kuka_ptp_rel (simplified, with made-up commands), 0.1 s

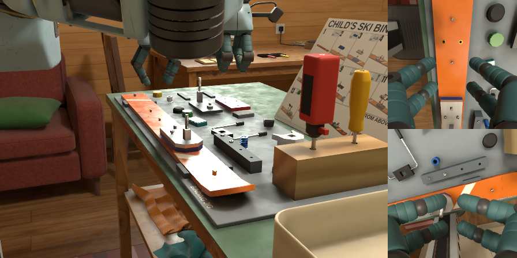R joints 75 52 -63 115 -93 108 -15, 429 -228 996, 0 1 -100, -26 -96 -1, 10, tips 19 -13 109, 19 13 109, -19 13 109, -19 -13 109. L joints 86 39 -88 125 -93 90 86, 355 59 943, 0 0 -100, 100 0 0, 40, tips 19 28 131, 19 -28 131, -19 -28 131, -19 28 131. Torso joints 680. Base. Camera 89 -955 1140, 32 90 -30, 94 -34 0

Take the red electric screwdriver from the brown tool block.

R: PTP_REL {A1 2.59, A2 1.66, A3 -0.65, A4 -3.43, A5 0.79, A6 0.71, A7 -1.00}
L: PTP_REL {A1 0.05, A2 0.01, A3 0.04, A4 0.00, A5 0.08, A6 0.03, A7 -0.01}
